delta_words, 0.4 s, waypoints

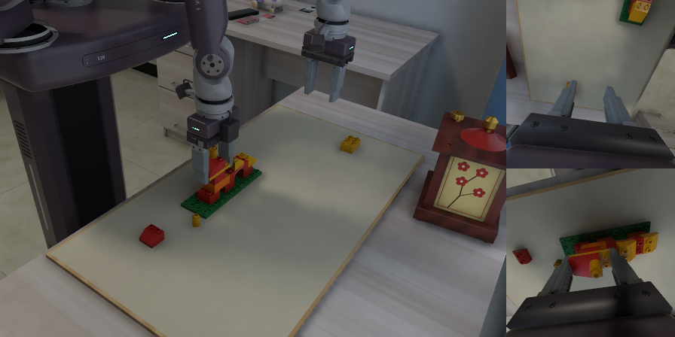R -50 503 727, 0 100 0, 57 0 82, 63. L 168 409 896, 0 100 0, -82 0 57, 49. Base. Camera 583, 3 57 82, 100 -5 0

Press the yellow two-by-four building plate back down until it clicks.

R left 1 down 1 tipaway 0 close 10 L right 1 tipaway 0 B500500500
